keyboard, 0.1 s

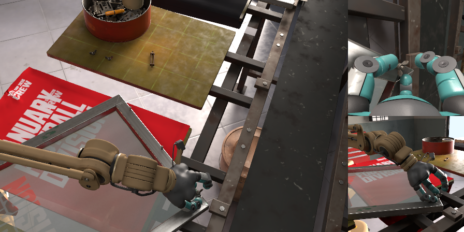R 119 947 439, 69 70 16, 56 -39 -73, 34, tips 0 -27 118, 23 13 119, -25 14 120. Camera 1001, 5 81 58, 100 -6 0

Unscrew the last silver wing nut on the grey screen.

> a1 r4 z3
